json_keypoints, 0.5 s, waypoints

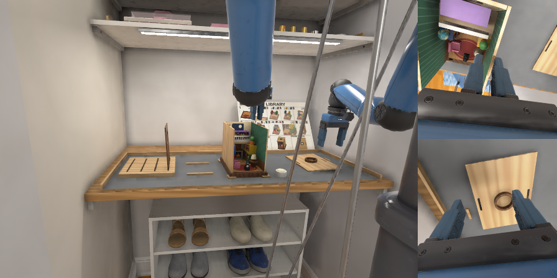R 522 -321 119, 8 0 -100, 0 100 0, 76. L 565 -5 223, 7 0 -100, 6 -100 1, 17. Base. Camera -286 322 328, 96 -15 -22, -15 -99 2
{"right": {"points": [511.8, -321.1, 238.9, 521.9, -369.0, 119.3, 521.7, -273.1, 119.3]}, "left": {"points": [557.0, -4.9, 343.2, 566.4, -23.8, 223.6, 564.3, 13.5, 223.3]}, "base": [0.0, 0.0, 0.000]}

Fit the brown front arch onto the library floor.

{"right": {"points": [511.9, -320.8, 238.9, 522.1, -368.5, 119.3, 521.8, -273.2, 119.3]}, "left": {"points": [601.2, 50.0, 345.5, 609.8, 29.9, 226.0, 588.3, 60.5, 225.2]}}
